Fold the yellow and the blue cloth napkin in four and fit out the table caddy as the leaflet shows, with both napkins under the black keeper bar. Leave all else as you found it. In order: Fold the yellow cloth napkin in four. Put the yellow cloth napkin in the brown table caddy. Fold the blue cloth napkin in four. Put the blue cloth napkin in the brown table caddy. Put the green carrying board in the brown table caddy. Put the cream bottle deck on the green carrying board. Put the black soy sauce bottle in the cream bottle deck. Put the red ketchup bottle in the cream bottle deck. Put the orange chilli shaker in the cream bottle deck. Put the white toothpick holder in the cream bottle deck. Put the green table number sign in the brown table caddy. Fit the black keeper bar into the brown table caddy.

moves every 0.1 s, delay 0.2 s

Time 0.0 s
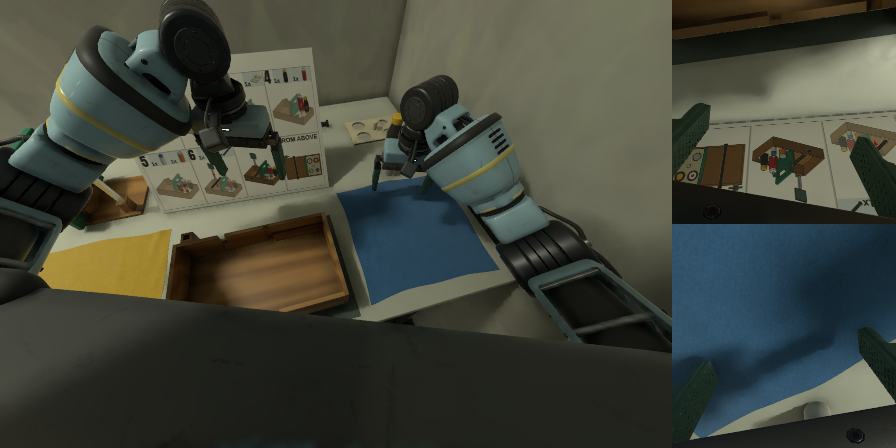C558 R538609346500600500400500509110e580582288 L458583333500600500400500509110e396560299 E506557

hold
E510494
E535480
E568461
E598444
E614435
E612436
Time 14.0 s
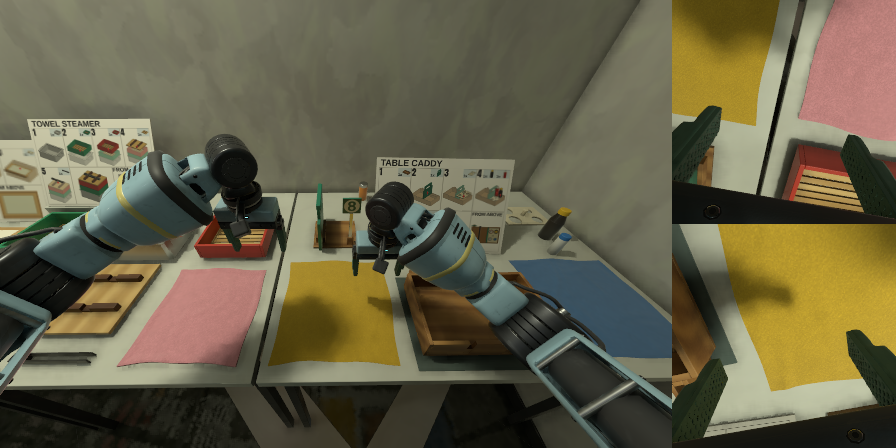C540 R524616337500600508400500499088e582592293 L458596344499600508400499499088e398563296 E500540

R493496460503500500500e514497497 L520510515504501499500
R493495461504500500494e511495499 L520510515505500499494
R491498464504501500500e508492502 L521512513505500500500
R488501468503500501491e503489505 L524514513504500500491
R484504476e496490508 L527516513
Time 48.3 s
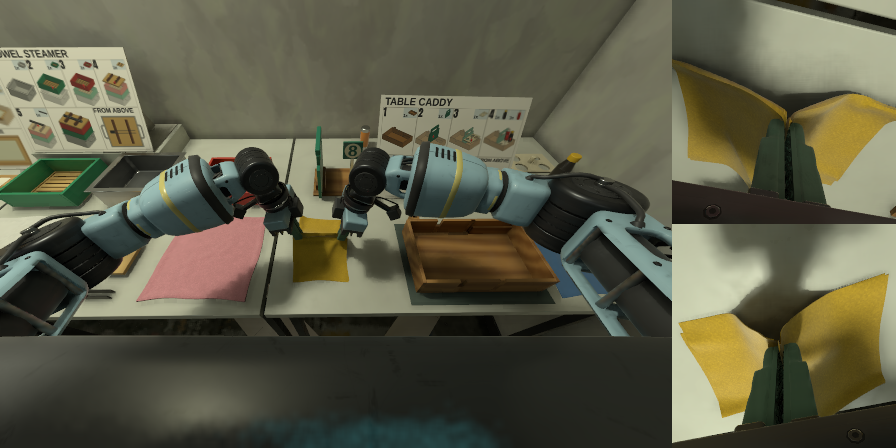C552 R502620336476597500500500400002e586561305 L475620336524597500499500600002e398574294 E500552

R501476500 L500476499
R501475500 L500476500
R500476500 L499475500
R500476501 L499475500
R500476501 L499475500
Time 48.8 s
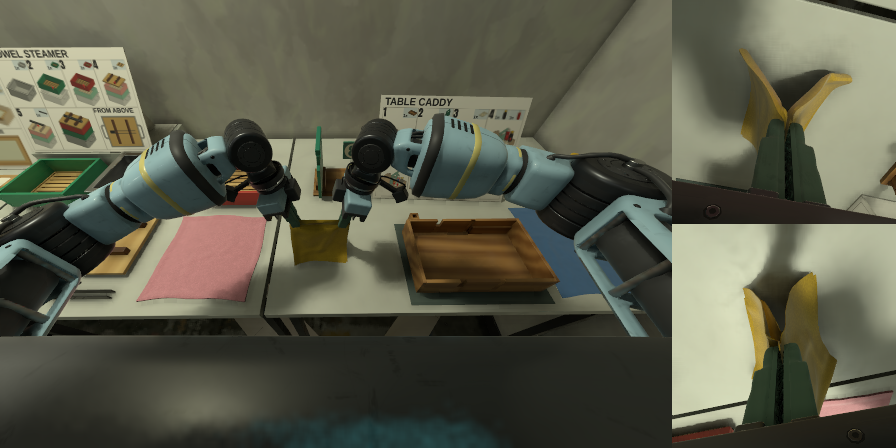C552 R503606336476597500500500400002e587554306 L475606336524597500499500600002e398568296 E500552

R500476501 L499475500e501485505
R500476500 L499475500
R500476501e499484501 L499477500
R500478501 L500479500
R500481501 L500482500
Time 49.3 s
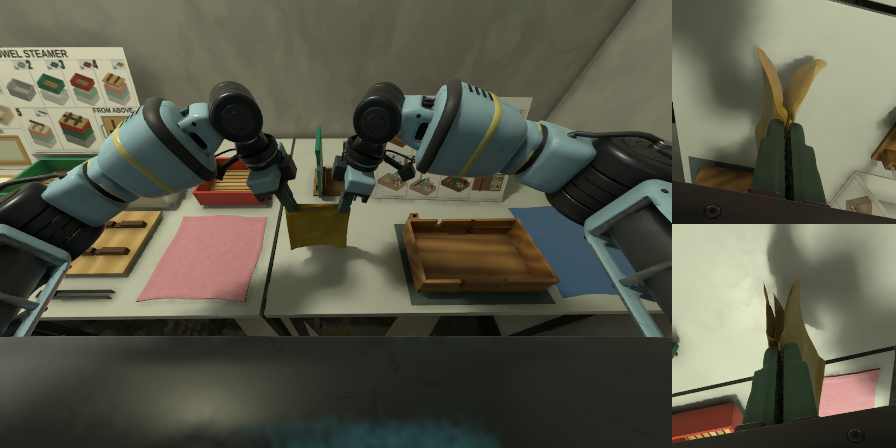C552 R502592336476597500500500400002e586546307 L475591336524597500499500600002e398561298 E500552

R500486500 L500487500
R500491500 L499490500
R500495500 L499495500
hold
hold
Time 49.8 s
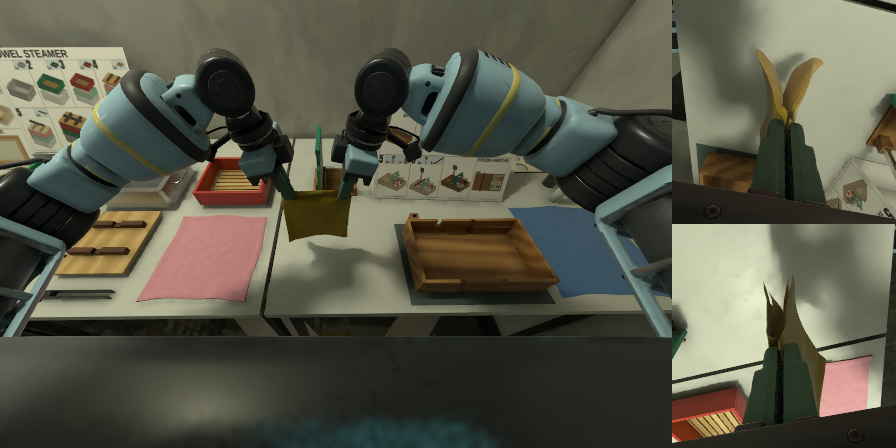C552 R502585337476597500500500400002e585543307 L475584336524597500499500600002e399558299 E500552

L500500500
hold
hold
hold
hold
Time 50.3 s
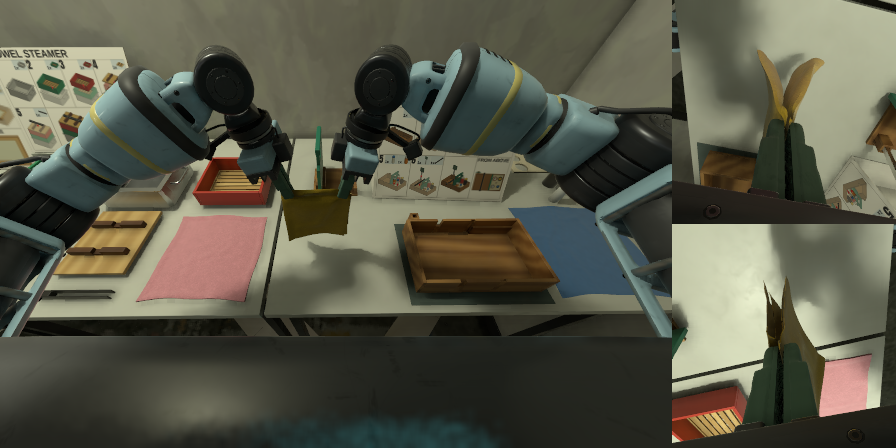C552 R502585337476597500500500400002e585543307 L475584336524597500499501600002e399558299 E500552

hold
hold
B500499500
B500496500
B500492500
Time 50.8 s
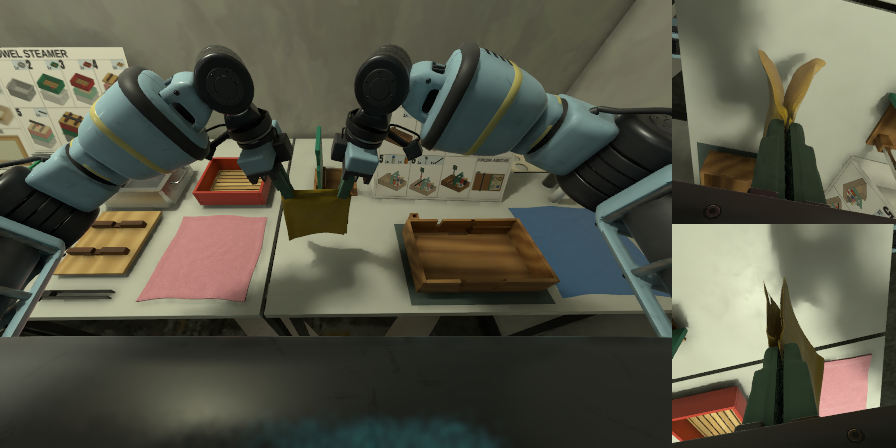C552 R502585337476597500500500400002e585543307 L475584336524597500499501600002e399558299 E500552

B500488500
B500484500
B500480500
B500477500
B500474500
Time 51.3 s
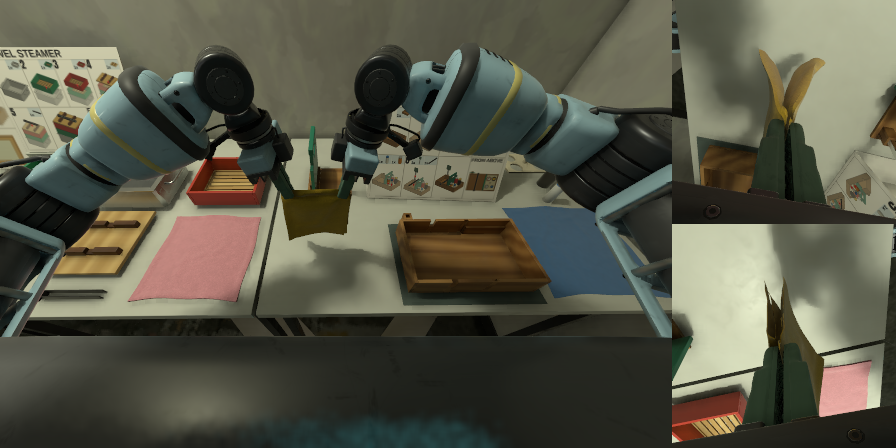C552 R502585337476597500500500400002e584543307 L475584336524597500499501600002e398558299 E500552

B500471500
B500469500
B500467500
R501500500 B500465500
B500463500
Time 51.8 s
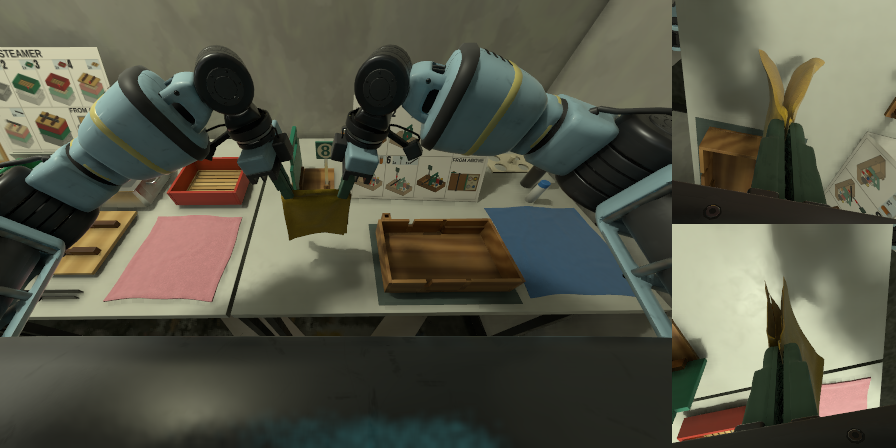C552 R502585337476597500500500400002e585543307 L475584336524597500499501600002e399558299 E500552

B500462500
B500462500
B500462501
B500462501
B500462500
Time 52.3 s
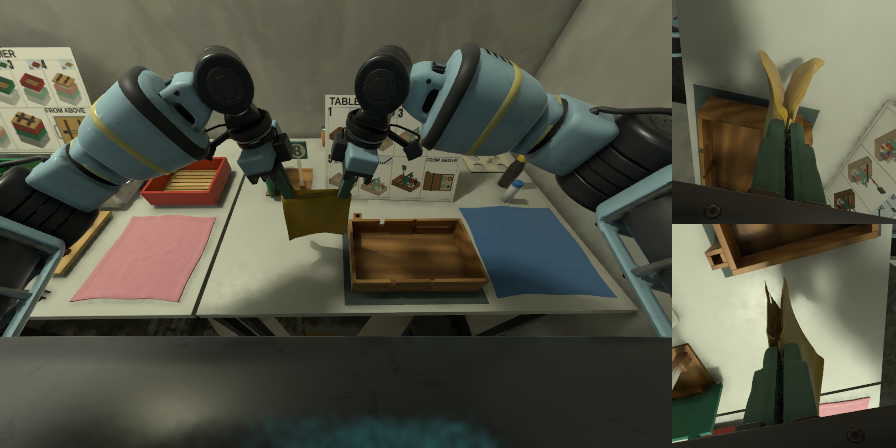C552 R502585337476597500500500400002e585543307 L475584336524597500499501600002e399558299 E500552

B500463500
B500465500
B500467500
B499469500
B499471500
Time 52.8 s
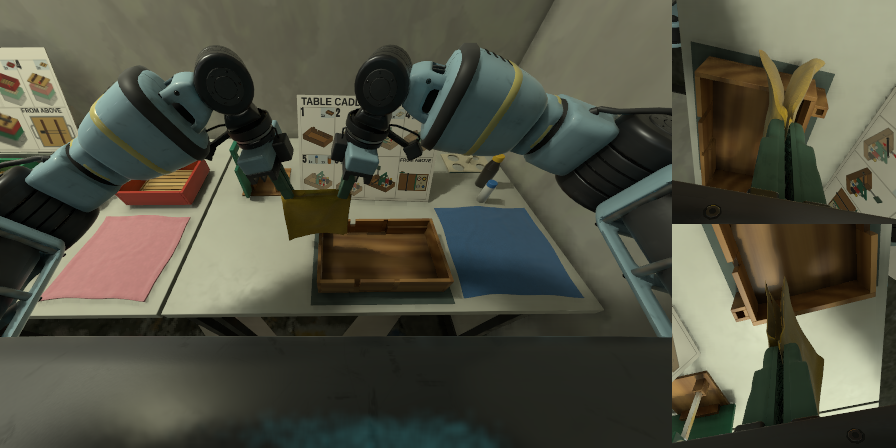C552 R502585337476597500500500400002e585543307 L475584336524597500499501600002e399558299 E500552

B500473500
B500476500
B500480500
B500484500
B500488500
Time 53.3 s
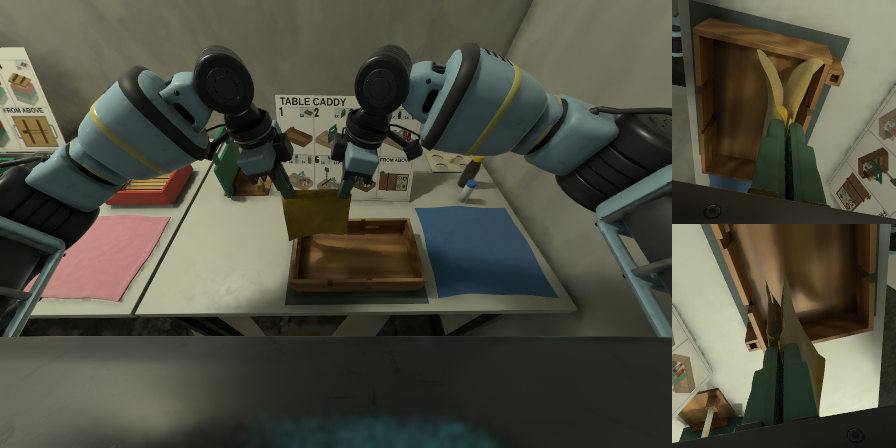C552 R502585337476597500500500400002e585543307 L475584336524597500499501600002e399558299 E500552

B500491500
B500495500
hold
hold
L499500500
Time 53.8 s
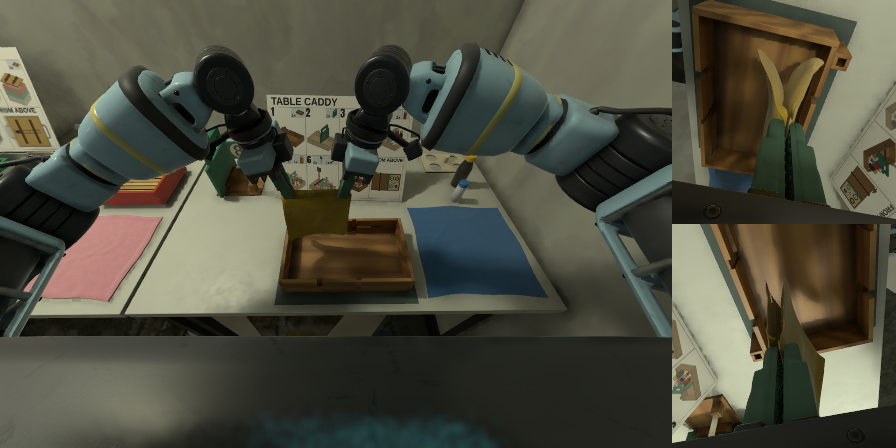C552 R502585337476597500500500400002e585543307 L475584336524597500499501600002e399558299 E500552

R500500500
hold
hold
hold
hold
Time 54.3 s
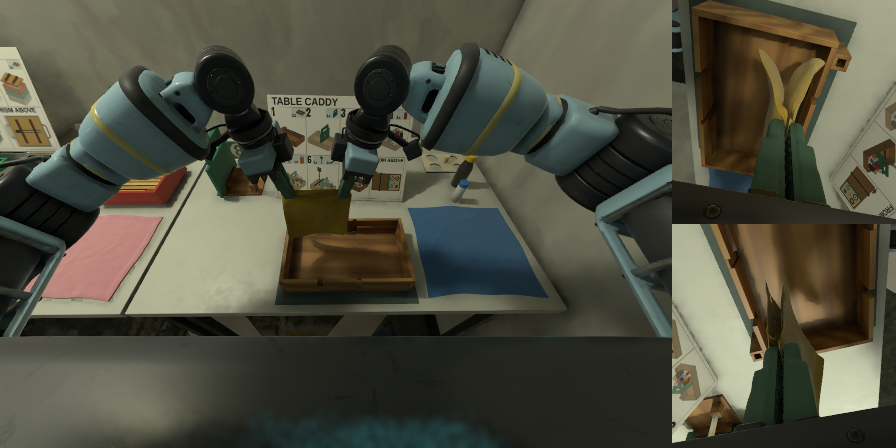C552 R502585337476597500500500400002e585543307 L475584336524597500499501600002e399558299 E500552

hold
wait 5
R501500504 L500500505
R501499510 L500500510
R501499516 L500499517
R501498520 L500499522
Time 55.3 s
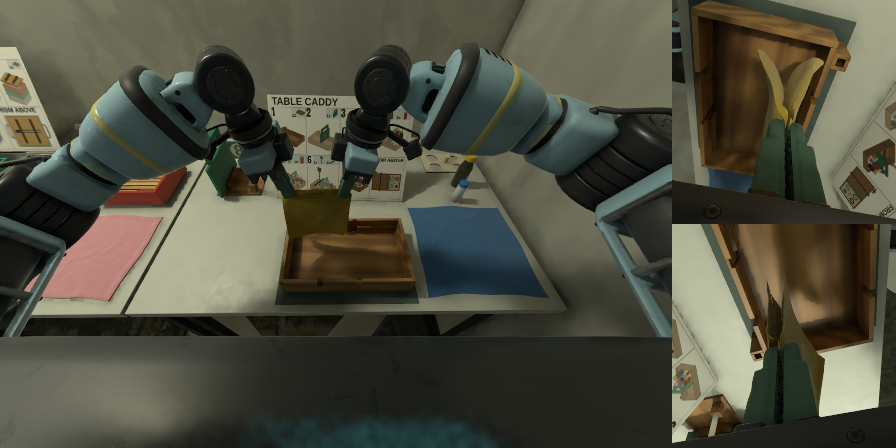C552 R502585338476597500500500400002e585543307 L475584337524597500500501600002e400557300 E500552

R502498522 L500499524
R502499523501500500500 L501500524501500500500
R501500523 L500500523
R500501523 L500501523
R500503522 L500503523
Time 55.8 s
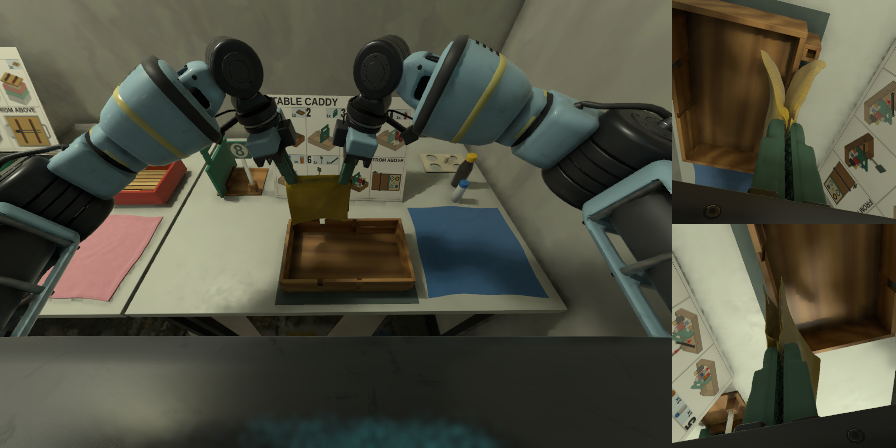C552 R503584349476597500500500400002e579543309 L476584349525597500500501600002e406555303 E500552

R500506521 L500506523
R500509520 L501509521
R500512518 L501512518
R500515513 L501515511
R500517506e499505500 L500517504
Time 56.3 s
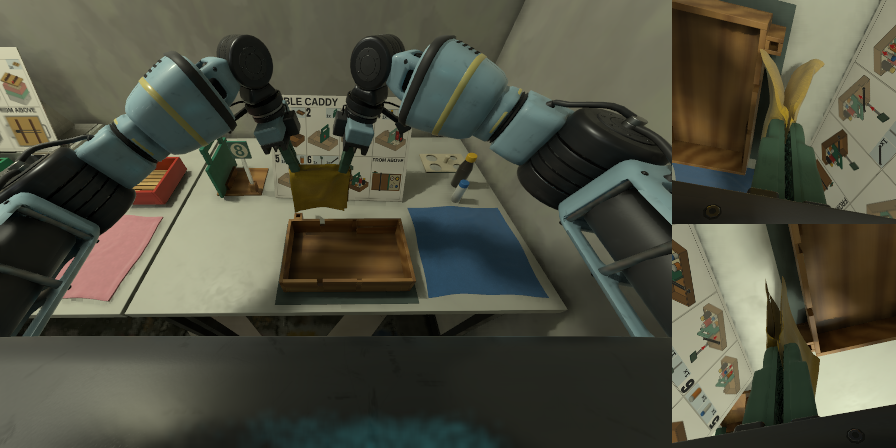C552 R503587360476597500500500400002e572544310 L476587361524597500500500600002e414555305 E500552

R500517497 L500518497
R500515491501500500500 L499516492501500500500
R500512485 L500511486e487506494
R500509480501500501500 L500508481501500500500
R500505478 L500505478501500500500
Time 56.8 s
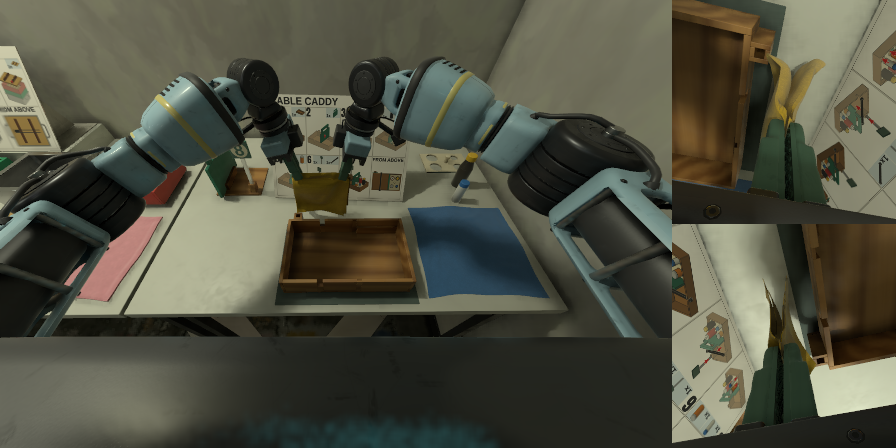C552 R503595360476597501500501400002e575548309 L476596360524597501500499600002e411559304 E500552

R500504477501500500500 L500504476501500500500
R500502477502500500500 L500502477502500500500
R501503476 L500503477
R501504477501500500500 L500504478501500500500
R501505478 L500505478501500500500
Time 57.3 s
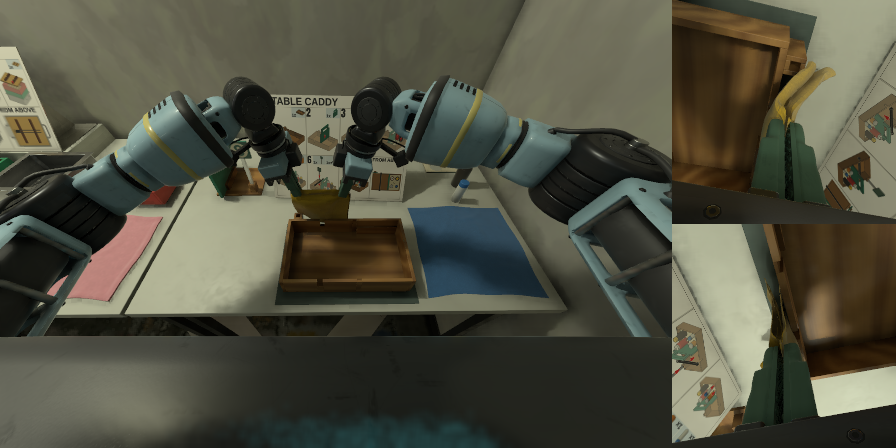C552 R503598348475597504500504400002e584550307 L476598348524597504499496600002e403563300 E500552

R501507479501500500500e510500497 L500509479501500500500
R500510480502500500500 L499511480502500500500
R500512482502500500500 L499513481
R499514482502500500500 L499514482502500500500
R500514483 L500514482502500500500
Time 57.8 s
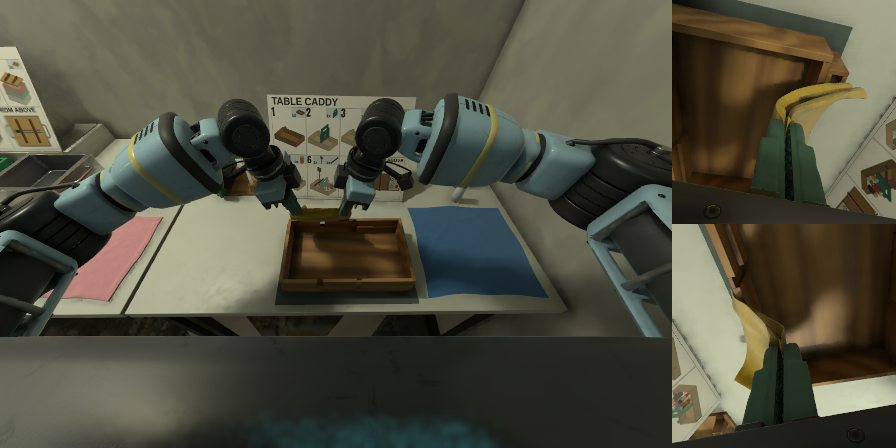C552 R503602337475597507500507400002e589552306 L476603337524597507499493600002e397567296 E500552

R501515484502500499500 L500515482502500500500
R501516485 L501516484
R500518486502500500500 L501517488502500500500
R500520489 L500519490
R500520492502500500500 L499521492502500500500
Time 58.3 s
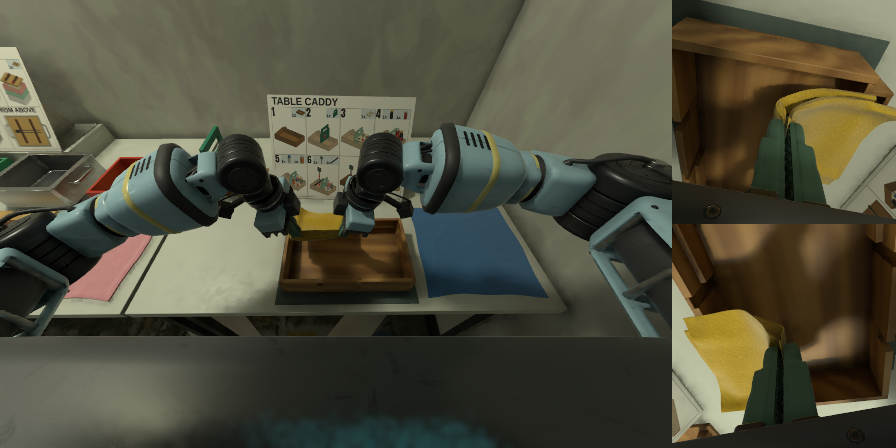C552 R503612327476596511500511401002e592556304 L476612327524596511499489599002e393573291 E500552

R500519494 L499520493
R501517494501500500500 L500517495501500500500e497505496
R501513495501500500500 L500513497
R500509497501500500500 L500509498501500500500
R500504499 L500504498
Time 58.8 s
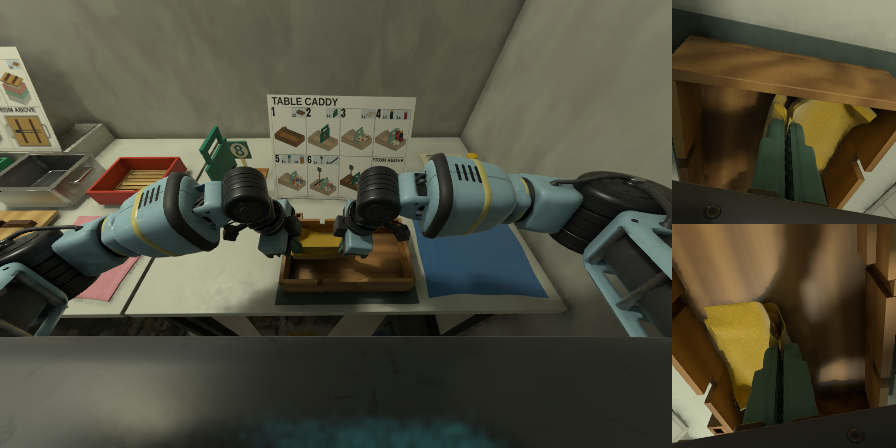C552 R503620324476596513500513401002e592562303 L476621324524596513499487599002e391577288 E500552

L500502499
hold
hold
R500502499 L500501498
R501504497 L500503495
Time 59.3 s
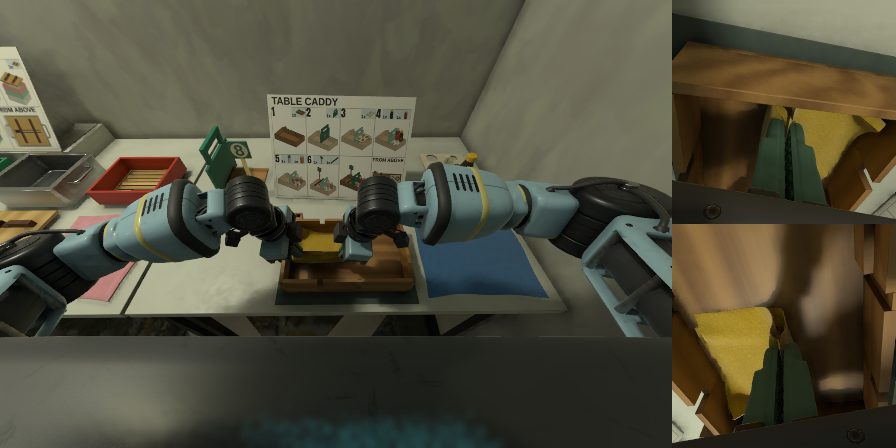C552 R503622323476596513500514401002e592562303 L476623323524596514499486599002e391577288 E500552

R501506494 L500505493
R500507492 L501507491
R500509492500499500500e501502499 L501507490501501500500
R501509492 L501507491
R501509492 L501508492500500500500
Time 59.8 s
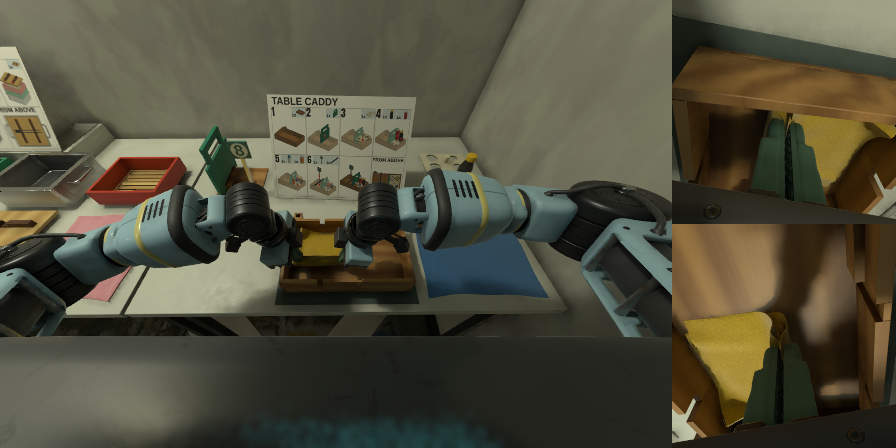C552 R503626320476596513501514401002e593564302 L476625319524596514500486599002e390579286 E500552

R500510492 L500510492
R500510493 L500509493
R500509493 L500509493
R500507495 L500507494
R500505497 L499504497
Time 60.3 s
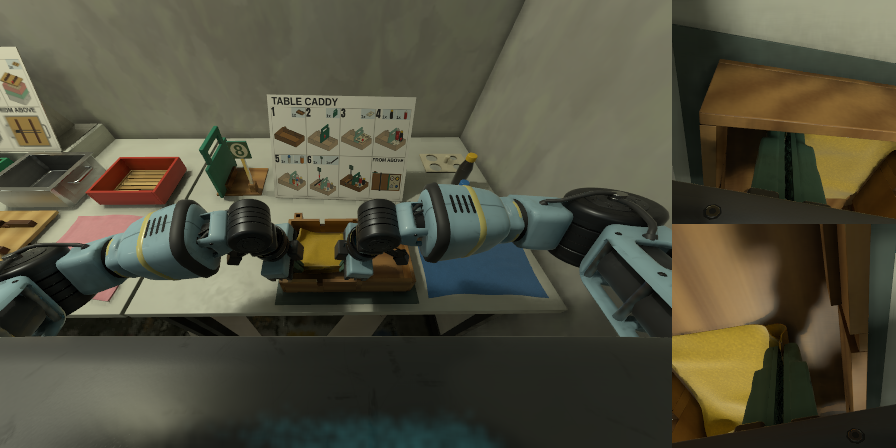C552 R504631316476596513501514401002e593567301 L477630315524596514500486599002e390582284 E500552

L499502499
hold
hold
L500500500
R500500500500500500514 L500500500500500500515
R500500499500500500504 L500500500500500500504
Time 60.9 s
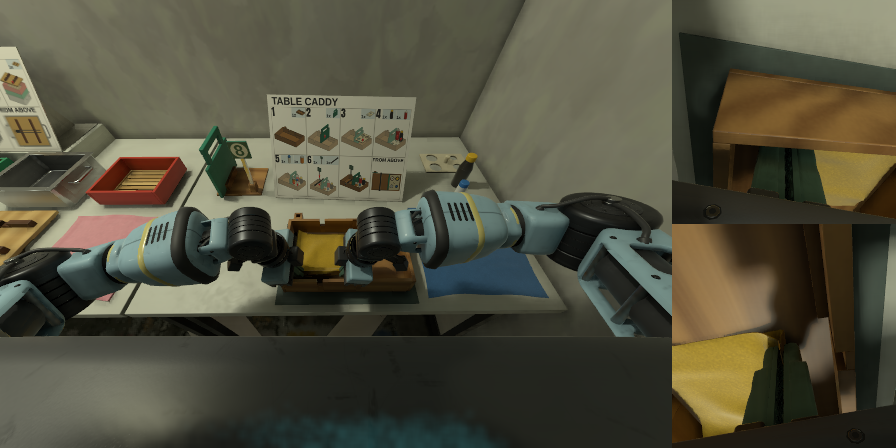C552 R504632315475596513501514401002e593568301 L477631314524596514500486599002e390582284 E500552

R501499499500500500503 L501500501500500500504
hold
R501498500501501500507 L501499501500500501505
R500496499 L500496501
R500493498 L500493500
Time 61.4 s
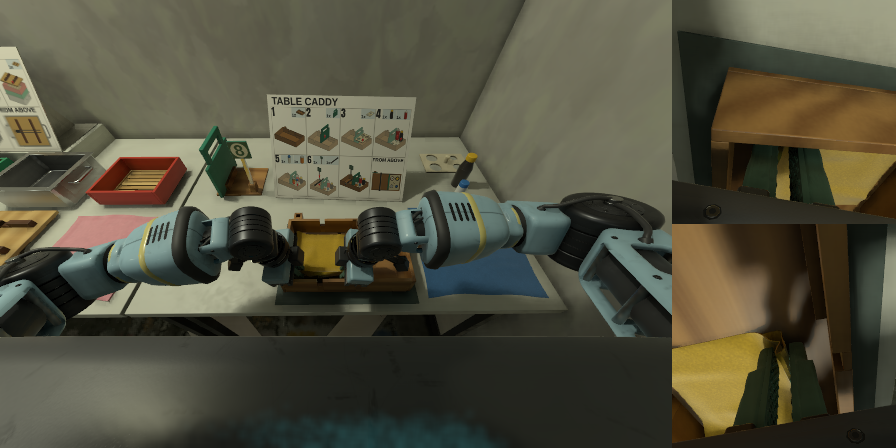C552 R504632315476596514500514401015e593568301 L477631315524596514500486599015e390582284 E500552

R500488497 L500488498
R500484497500500500504 L500484497500500500504
R500483498 L500483496
R500483498499500500503 L500483496
R500482498 L500483498
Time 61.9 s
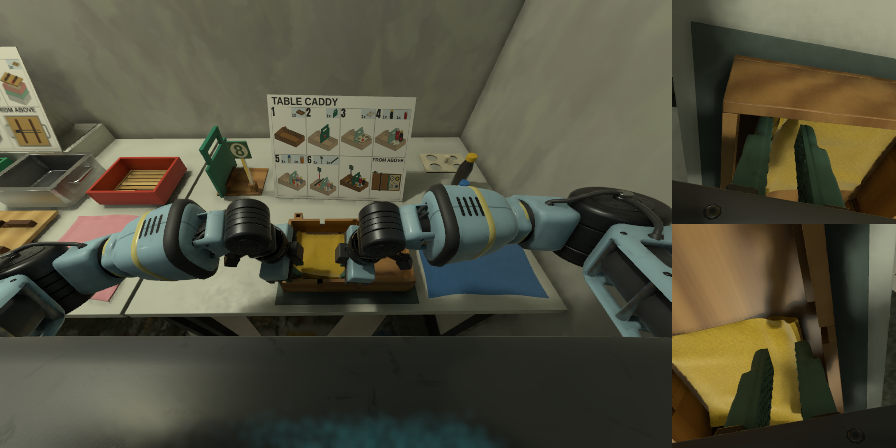C552 R504624313476596514500515401022e594565302 L477624313524596514500486599019e390580285 E500552

R500481498 L500482499499500500505
R500482499 L500482500
R500483501499500500505e500487503 L500482501499500500503
R500483503498500500500 L500483503498500500500
R500483504497500500503 L500483504497500500503
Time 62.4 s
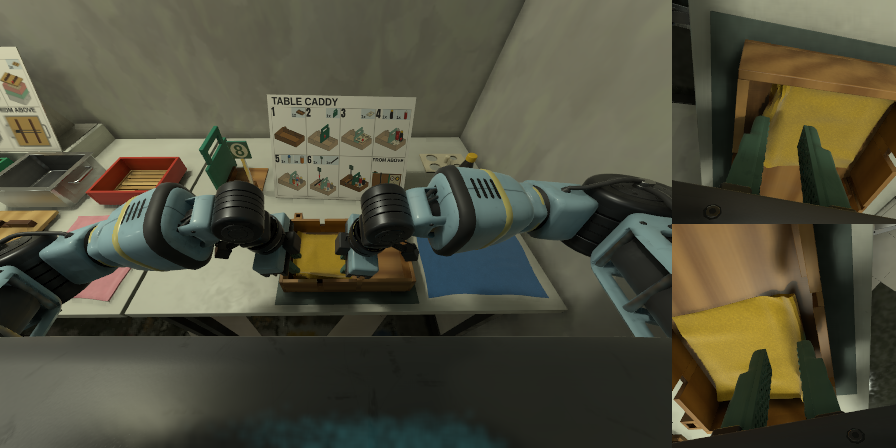C552 R504615313475596513500514401027e594559303 L477615313524596513500487599027e390576288 E500552

R500483503497500500500 L500483504497500500500
R500484503498500500500 L500484503498500500500
R499484502498500500500 L500485503498500500500
R499485502498500500503 L501486503498500500503
R500489502 L501490502
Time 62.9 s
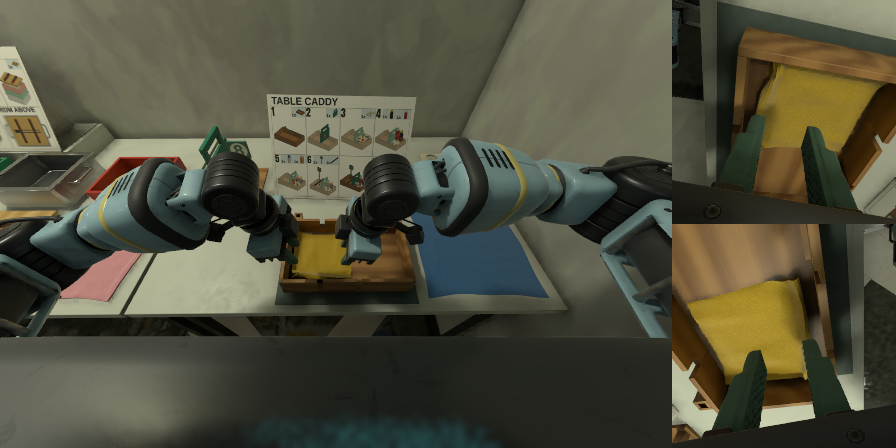C552 R504605314475597508500509400033e594554303 L477605315524597508500492600033e391571291 E500552

R500493502499500500500 L501493501499500500500e500493502
R500497501
hold
hold
hold
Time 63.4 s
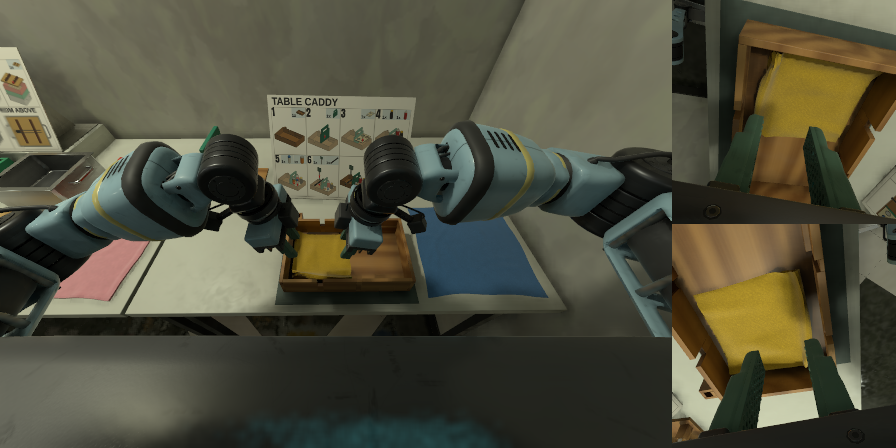C552 R504603315475597507500507400033e594552304 L477603316524597507500493600033e392569292 E500552

L499503501500500500496
L499507502499500501487
L499512502498500502500
L499515503498500503492
L498517504498500503500
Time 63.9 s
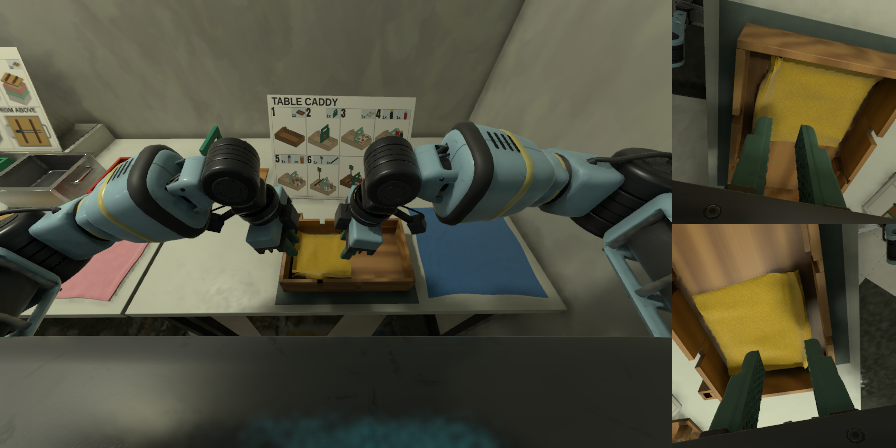C552 R504603315475597507500507400033e594552304 L477606316522597505500495600020e393570292 E500552

L497517504498500503495
L497518503498499503500
L498518503498499502495
L499517502498500502500
L498517502
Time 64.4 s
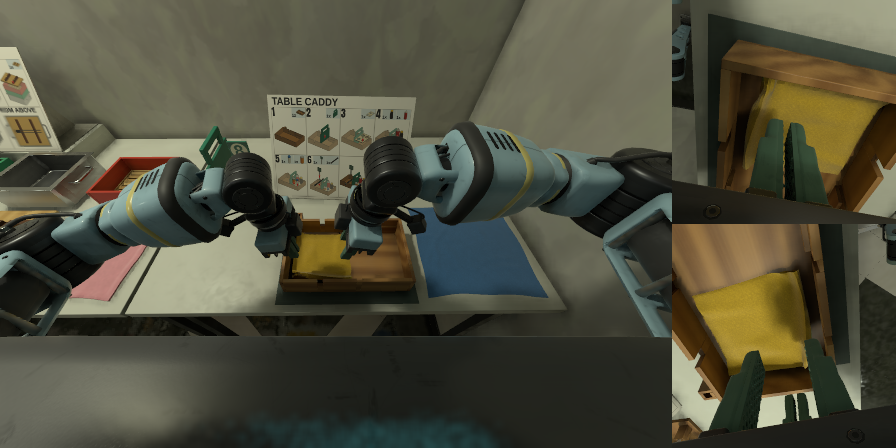C552 R504603315476597507500507400033e594552304 L476615318517598502499499600000e394573292 E500552

L499517501
L499517501
L500517501500500500500
L499517500
L500515498
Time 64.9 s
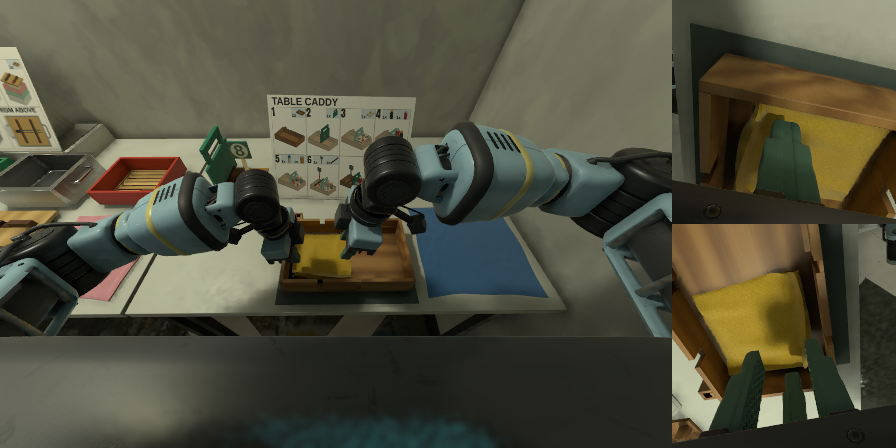C552 R504603315475597507500507400033e594552304 L475625319516599500500500600000e395577290 E500552

L500513495
L500508491
L500503488
L500501490
L500501493
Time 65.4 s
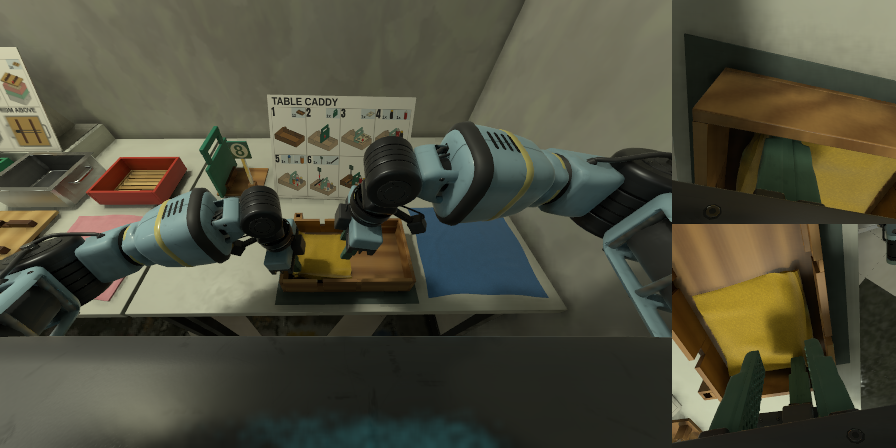C552 R504603315475597507500507400033e594552304 L475630315516599500499500600000e394580288 E500552

hold
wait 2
L500500500
L500501499
L500502498
L501502497
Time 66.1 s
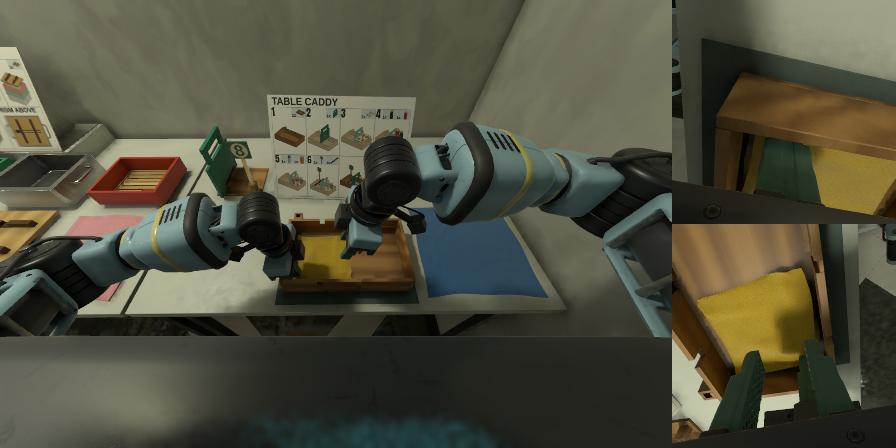C552 R504603315475597507500507400033e594552304 L475631314516599500499500600000e394581288 E500552

L501502496
L500503497
L500504498
L500504498
L500504499
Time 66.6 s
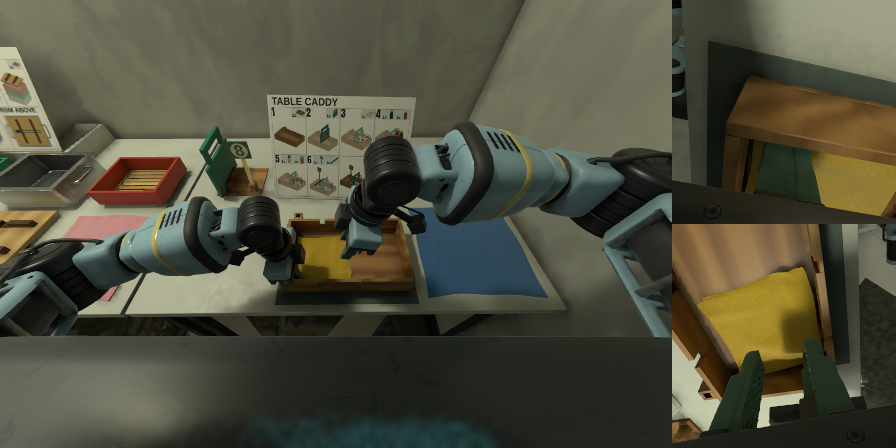C552 R504603315475597507500507400033e594552304 L475632312516599500499500600000e393582287 E500552

L500503499
hold
L500501500
hold
hold
hold
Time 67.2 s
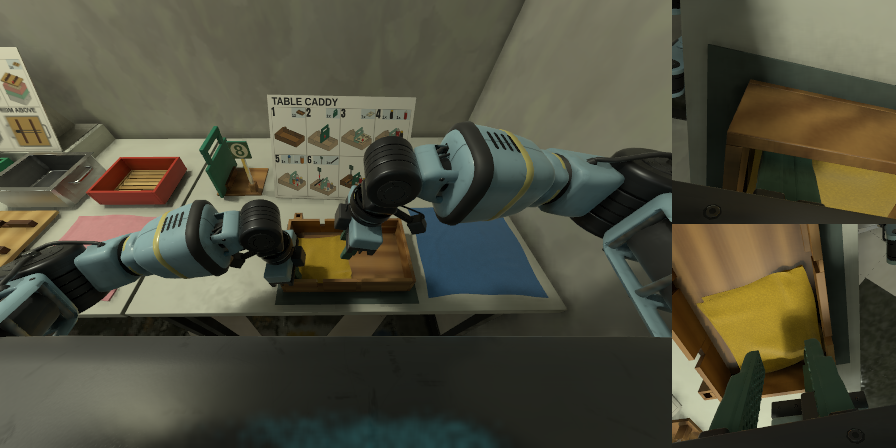C552 R504603315475597507500507400033e594552304 L475633312516599500499500600000e393582287 E500552

L500494500
L500487500
L500478500
L500473500499500501514
L499471501499499500507e499484508
L498471501499497499508
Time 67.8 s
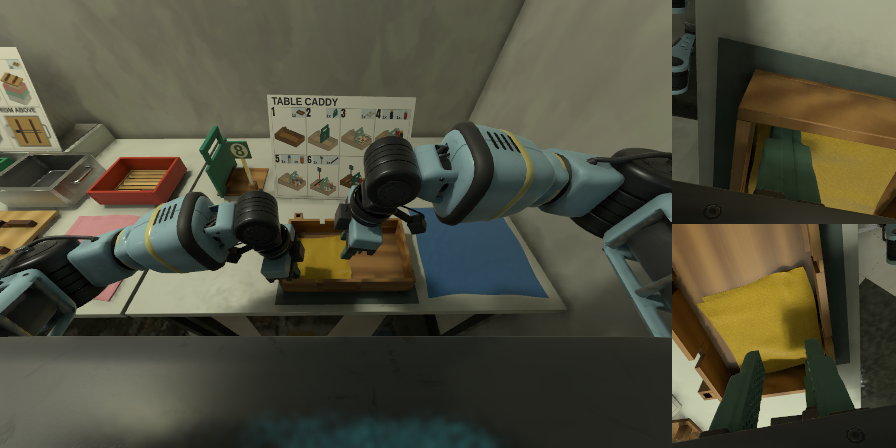C552 R504603315475597507500507400033e594552304 L475623312515599500499501600013e393579289 E500552

L496470501499494498500
L495471501499493498514
L495471502498492498500
L495472502498492498504
L497479502499494498500
